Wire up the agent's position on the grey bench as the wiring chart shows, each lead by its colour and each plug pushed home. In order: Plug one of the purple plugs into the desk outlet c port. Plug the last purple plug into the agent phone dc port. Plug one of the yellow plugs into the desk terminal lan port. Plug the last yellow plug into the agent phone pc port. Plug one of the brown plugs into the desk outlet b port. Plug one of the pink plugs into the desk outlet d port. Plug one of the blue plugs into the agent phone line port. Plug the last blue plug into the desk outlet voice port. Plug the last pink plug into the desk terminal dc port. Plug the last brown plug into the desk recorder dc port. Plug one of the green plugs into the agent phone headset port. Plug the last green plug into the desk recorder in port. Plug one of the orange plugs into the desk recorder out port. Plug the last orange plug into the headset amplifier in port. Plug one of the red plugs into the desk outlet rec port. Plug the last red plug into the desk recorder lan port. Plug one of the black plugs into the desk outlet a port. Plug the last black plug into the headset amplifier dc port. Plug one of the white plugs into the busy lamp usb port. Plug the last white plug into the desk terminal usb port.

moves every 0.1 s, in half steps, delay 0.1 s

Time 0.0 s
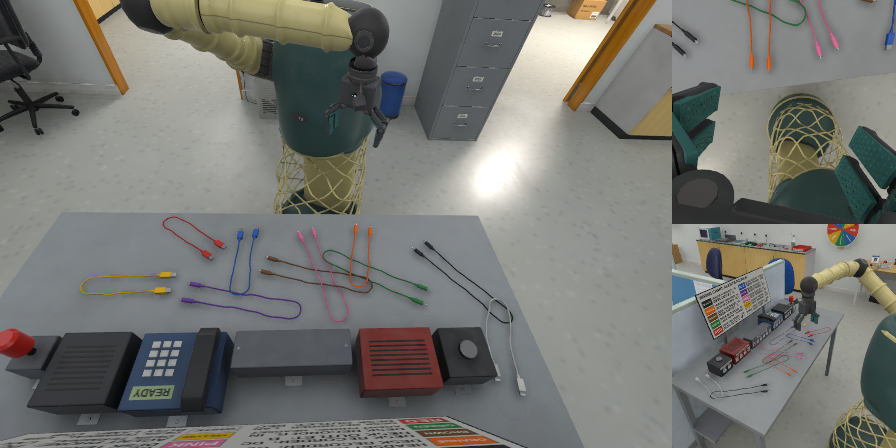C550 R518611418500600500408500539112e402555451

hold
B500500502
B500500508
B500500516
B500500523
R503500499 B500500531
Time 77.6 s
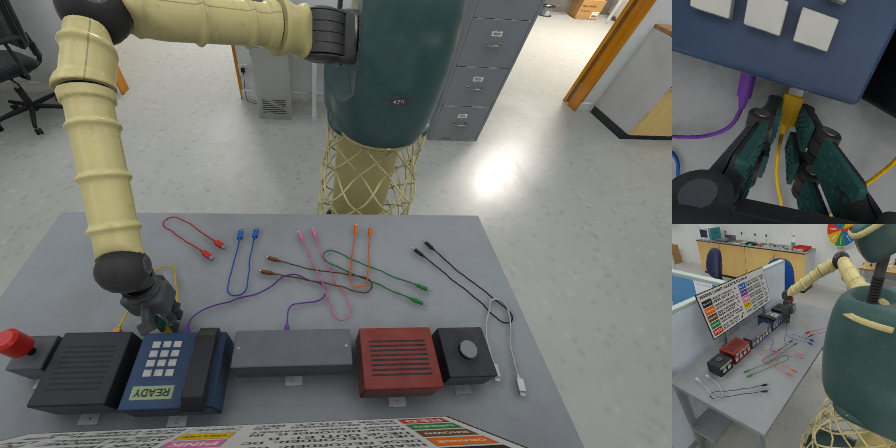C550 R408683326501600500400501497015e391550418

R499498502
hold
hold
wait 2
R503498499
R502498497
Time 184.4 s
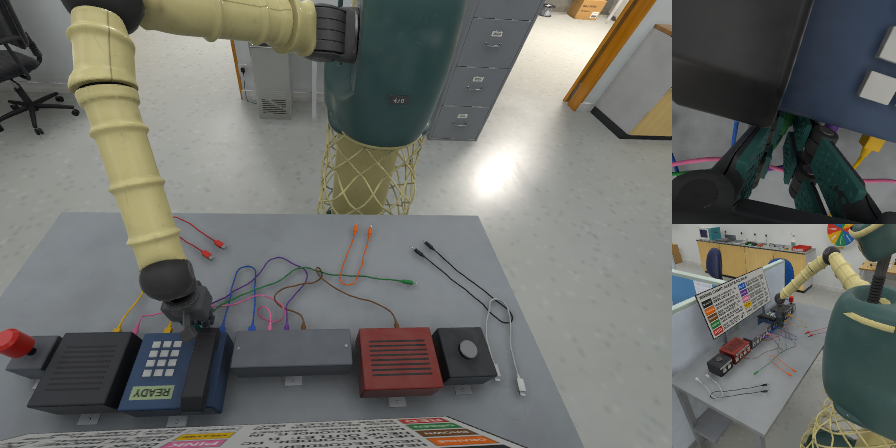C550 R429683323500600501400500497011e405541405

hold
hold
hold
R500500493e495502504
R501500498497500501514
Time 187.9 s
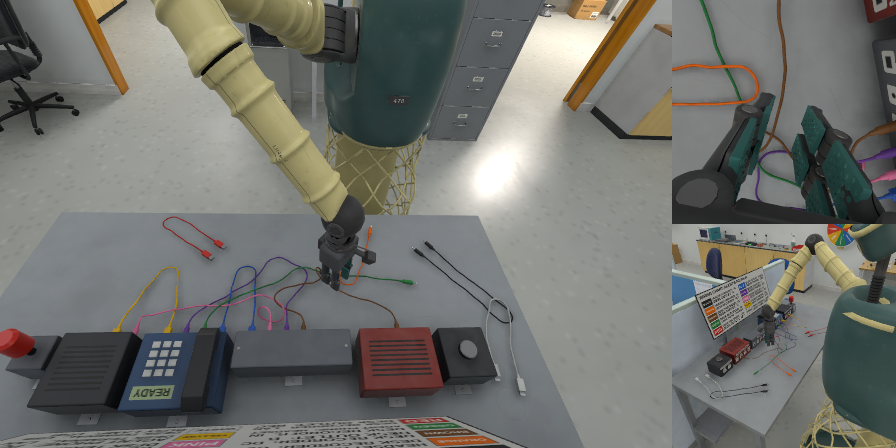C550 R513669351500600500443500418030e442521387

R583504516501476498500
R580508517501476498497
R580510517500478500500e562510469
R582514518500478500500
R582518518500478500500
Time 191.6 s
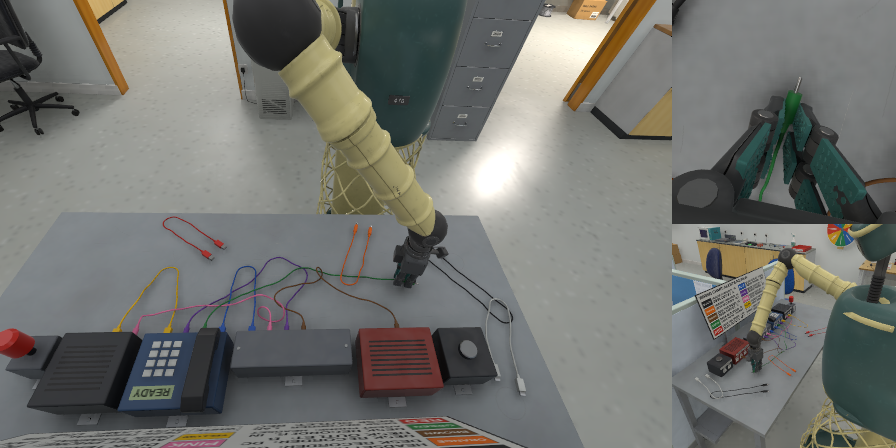C550 R557683356500600500476500403011e480533369

R487474471502532501500
R483482469500534500500e480494507
R485484470500534500500
R484486472500536500500
R485488475500534500500
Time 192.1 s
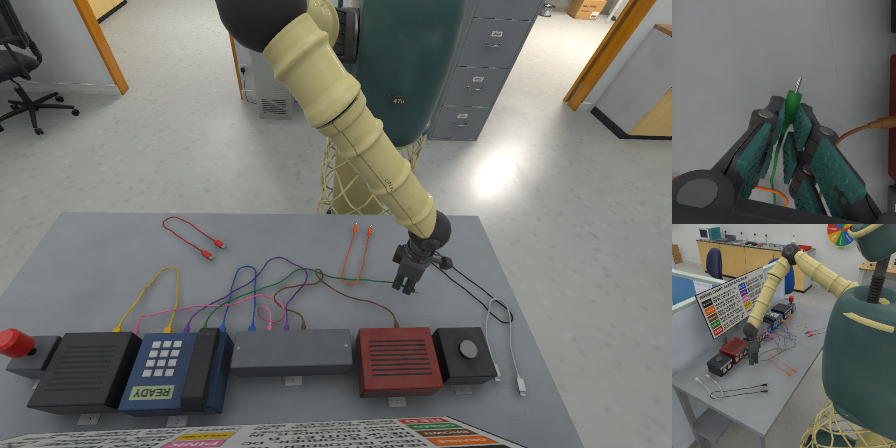C550 R554677348500600500447500415011e476530371

R485490475500534500500
R484492477499534502500e494494503
R482494480499534502500
R479496481500536500500
R478498482500534500500
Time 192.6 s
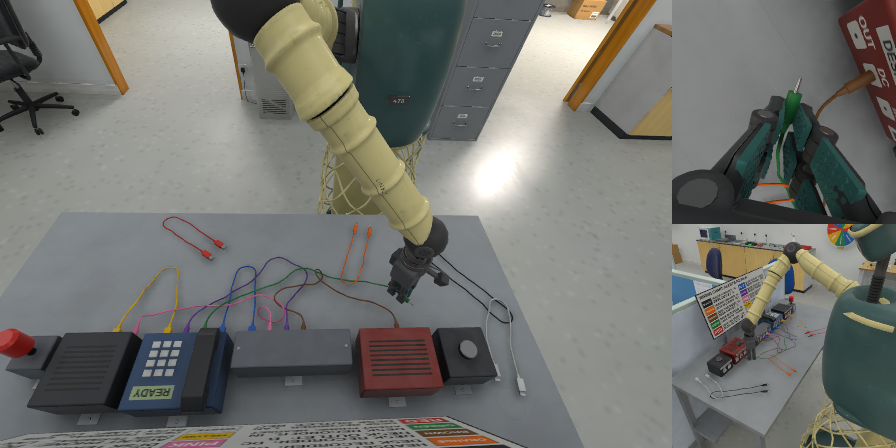C550 R549675342500600500423500437011e474528373

R479500485500534500500
R479502485500534500500
R479502485500534500500e494498503
R479502485500534500500
R477502484500536500500
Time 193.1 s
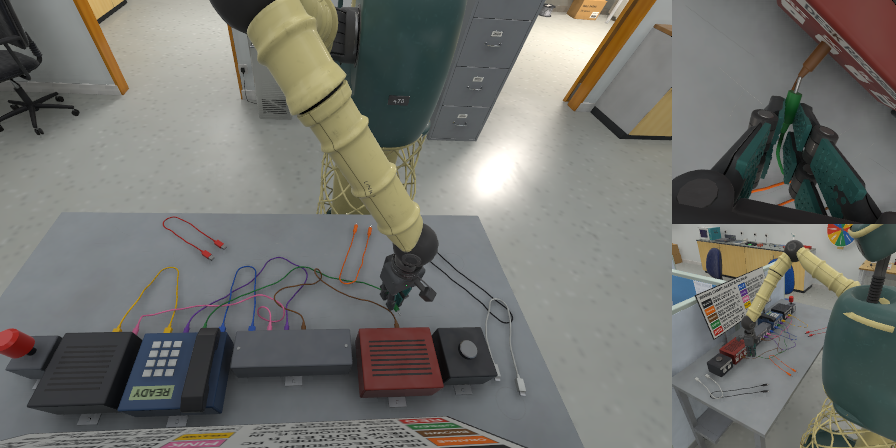C550 R543675337500600500406500465011e473526374

R477508484500536500500e500500500
R480518483499534502500
R483532485499526502500
R491540488500518500500e508526486
R496530484500512500500
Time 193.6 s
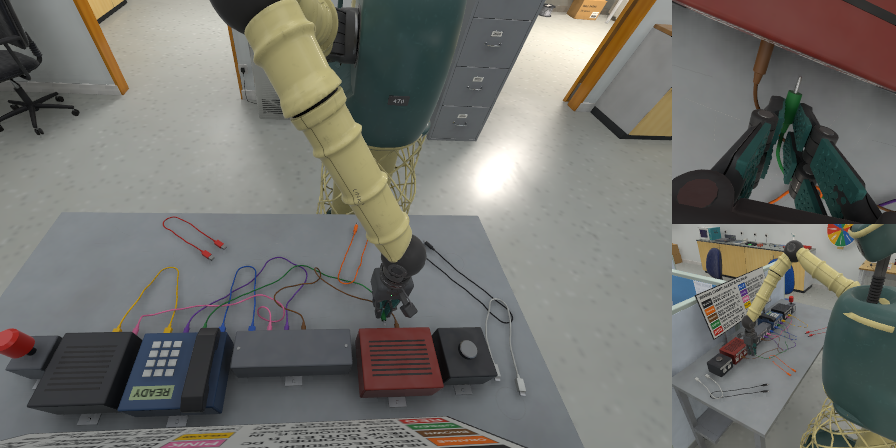C550 R538680333500600500400500494011e474529372

R499512478
R501502487
hold
hold
hold
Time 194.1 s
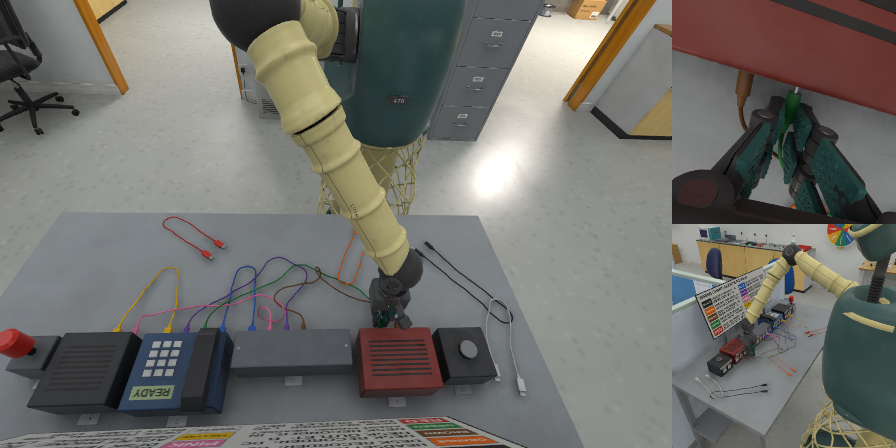C550 R537683330500600500400500497011e475531371

hold
R503498499
R502498497
R501500494
R501500494
R501502494
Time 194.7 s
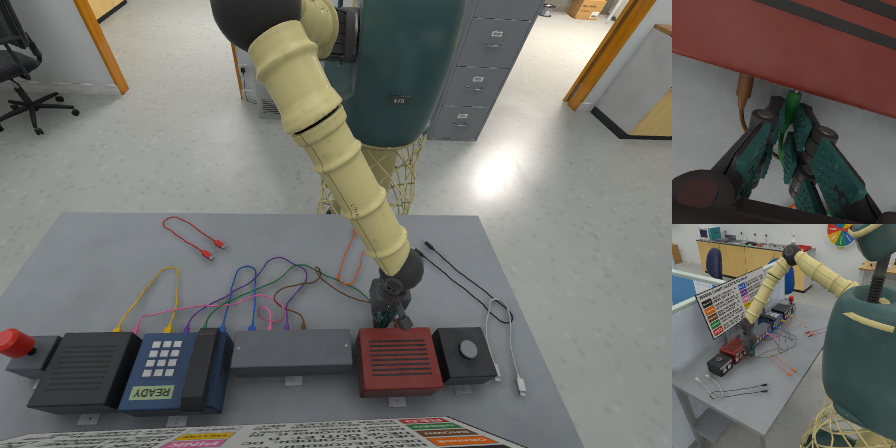C550 R537683329500600500400500497011e475532371

R501502494
R502500492
R501500494
hold
hold
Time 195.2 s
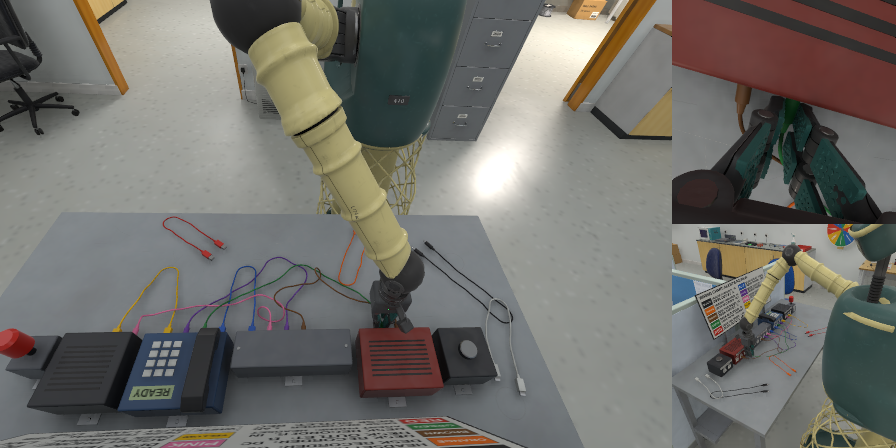C550 R537683328500600500400500497011e475532371

R501500494
R502500492
R503500490
R502500489
R503502488
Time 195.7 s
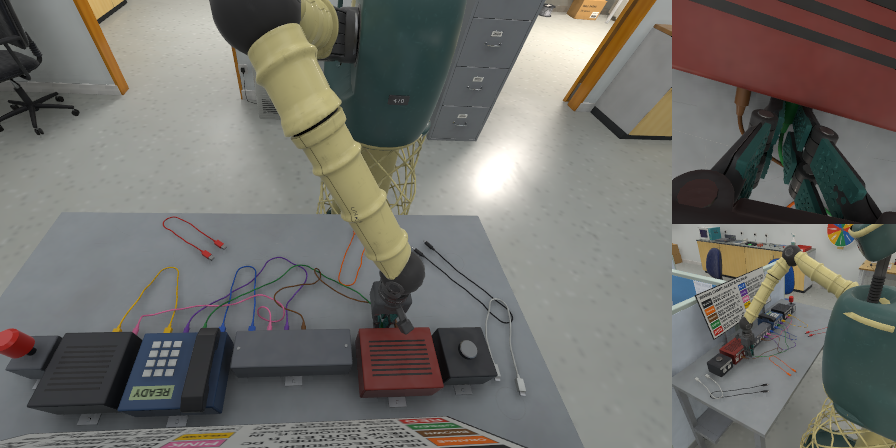C550 R537683327499600501400499498011e475533370

R501502487
R501502487
R501502487
R502502485
R501502482
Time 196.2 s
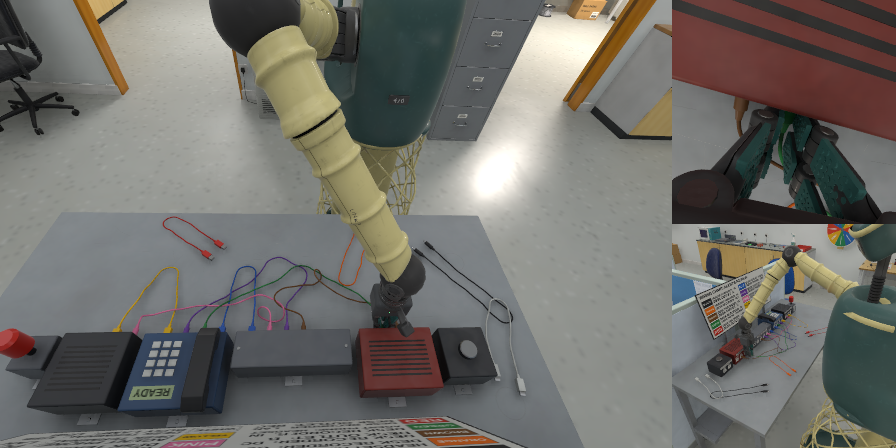C550 R537683326500600501400500497011e474534370

hold
hold
hold
R503500490e497500501
R503500495497500498514
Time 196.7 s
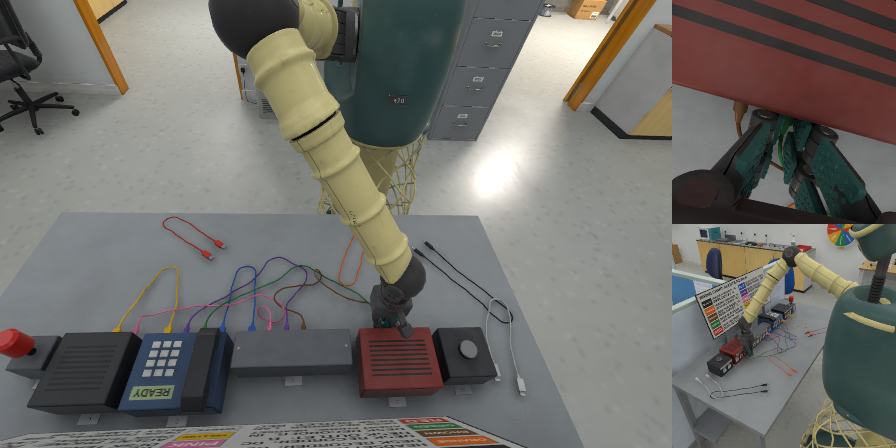C550 R537683326499600501400499497011e474534370

R502500497497500498512
hold
hold
hold
hold
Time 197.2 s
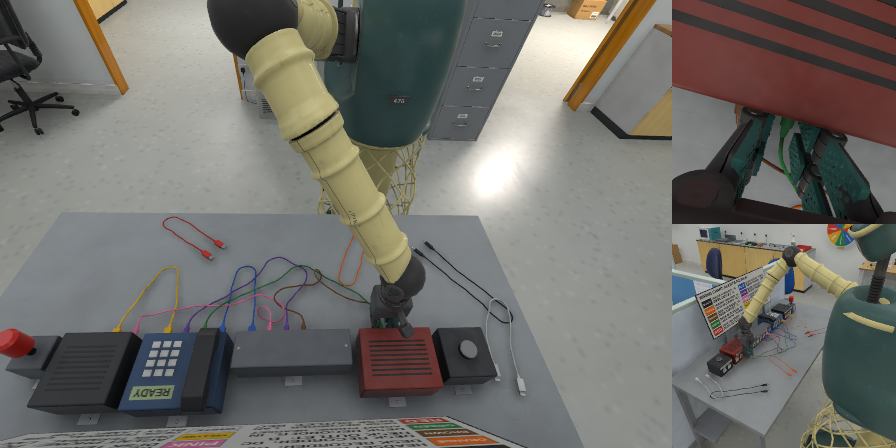C550 R538683325500600500400500497023e474534370

R500484504
R501466514500498500500
R501458531500486500500
R500462544500474500504
R500468548500468500500e478472517
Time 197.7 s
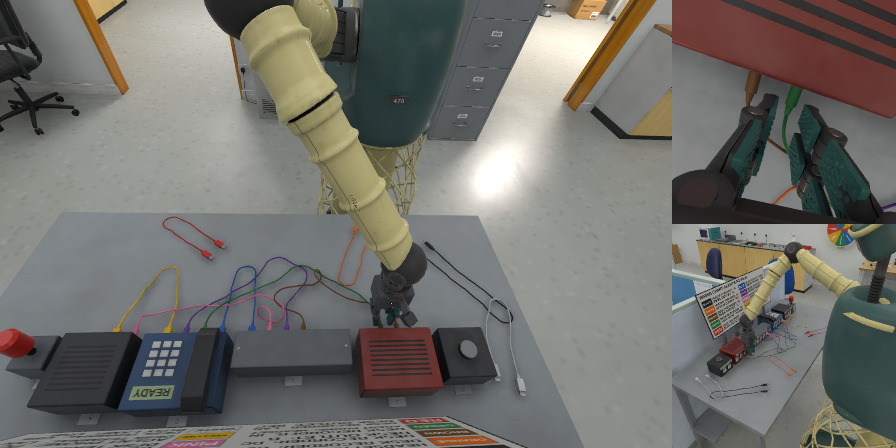C550 R538675331500600500401500487025e471526374

R501476547502464501500
R500484544502462501500
R499488541500464500500
R501492538500464500500e483494506
R500496535502462501500
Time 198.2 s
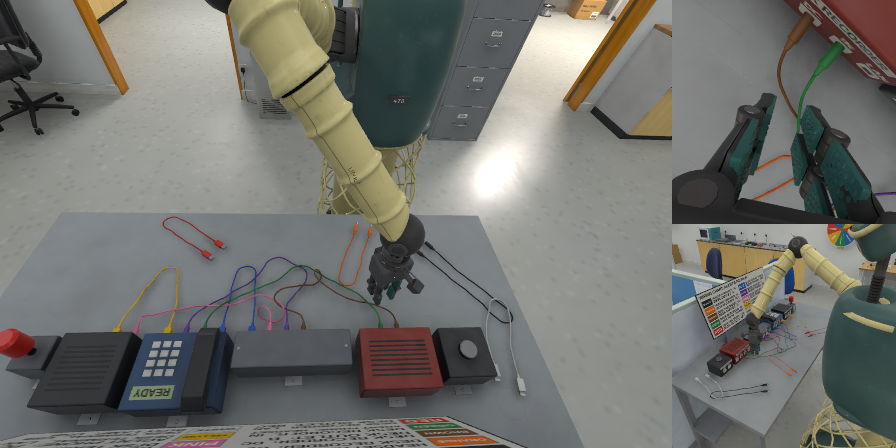C550 R537671343500600500411500455027e467522377

R500500532502464501503
R502502532500464500500
R502502532500464500494e486504504
R501502531500464500500
R499502530500464500500
